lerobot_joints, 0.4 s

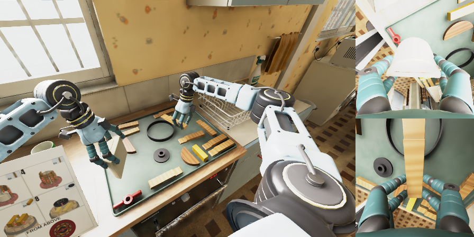R joints 83 66 -85 79 -83 85 -93, 517 -402 1029, 2 17 -98, 25 -95 -16, 25, tips 19 -21 130, 19 21 130, -19 21 131, -19 -21 130. L joints 89 5 -78 69 -82 92 33, 480 -77 1123, -14 -24 -96, 85 -53 1, 78, tips 19 44 131, 19 -49 132, -19 -44 132, -19 58 133. Torso joints 789. Base. Head -39 40. Camera 122 -57 1499, 59 -49 -64, -63 -78 0
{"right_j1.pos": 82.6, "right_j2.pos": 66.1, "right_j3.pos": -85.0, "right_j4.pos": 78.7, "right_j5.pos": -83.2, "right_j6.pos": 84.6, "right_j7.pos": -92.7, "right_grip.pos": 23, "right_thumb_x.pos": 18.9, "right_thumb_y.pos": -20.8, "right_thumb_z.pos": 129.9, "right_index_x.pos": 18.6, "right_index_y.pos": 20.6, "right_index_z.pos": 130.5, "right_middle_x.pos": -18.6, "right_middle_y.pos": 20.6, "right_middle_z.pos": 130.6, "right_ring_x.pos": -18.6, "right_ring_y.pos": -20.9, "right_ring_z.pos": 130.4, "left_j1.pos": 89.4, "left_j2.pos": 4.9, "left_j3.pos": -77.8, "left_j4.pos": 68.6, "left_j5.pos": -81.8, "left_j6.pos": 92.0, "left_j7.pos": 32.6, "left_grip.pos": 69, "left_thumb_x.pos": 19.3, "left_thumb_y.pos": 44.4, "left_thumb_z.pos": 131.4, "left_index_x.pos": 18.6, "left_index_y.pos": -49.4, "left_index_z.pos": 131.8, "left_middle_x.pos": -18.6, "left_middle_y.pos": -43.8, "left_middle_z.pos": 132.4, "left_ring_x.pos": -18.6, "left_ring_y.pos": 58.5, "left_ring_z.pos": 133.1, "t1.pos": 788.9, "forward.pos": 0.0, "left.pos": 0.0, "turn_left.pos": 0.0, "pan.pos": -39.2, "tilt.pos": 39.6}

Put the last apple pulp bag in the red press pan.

{"right_j1.pos": 84.1, "right_j2.pos": 76.2, "right_j3.pos": -76.0, "right_j4.pos": 99.7, "right_j5.pos": -65.7, "right_j6.pos": 87.4, "right_j7.pos": -116.1, "right_grip.pos": 9, "right_thumb_x.pos": 18.9, "right_thumb_y.pos": 0.2, "right_thumb_z.pos": 120.9, "right_index_x.pos": 18.6, "right_index_y.pos": -14.1, "right_index_z.pos": 111.6, "right_middle_x.pos": -18.6, "right_middle_y.pos": -14.3, "right_middle_z.pos": 111.6, "right_ring_x.pos": -18.6, "right_ring_y.pos": 13.8, "right_ring_z.pos": 111.5, "left_j1.pos": 98.6, "left_j2.pos": 18.4, "left_j3.pos": -69.3, "left_j4.pos": 84.1, "left_j5.pos": -70.5, "left_j6.pos": 103.8, "left_j7.pos": 40.7, "left_grip.pos": 56, "left_thumb_x.pos": 18.7, "left_thumb_y.pos": 20.6, "left_thumb_z.pos": 128.3, "left_index_x.pos": 18.6, "left_index_y.pos": -6.3, "left_index_z.pos": 124.5, "left_middle_x.pos": -18.6, "left_middle_y.pos": -15.4, "left_middle_z.pos": 129.5, "left_ring_x.pos": -18.6, "left_ring_y.pos": 18.1, "left_ring_z.pos": 134.9, "t1.pos": 789.8, "forward.pos": -0.1, "left.pos": -0.2, "turn_left.pos": 0.0, "pan.pos": -39.2, "tilt.pos": 39.6}
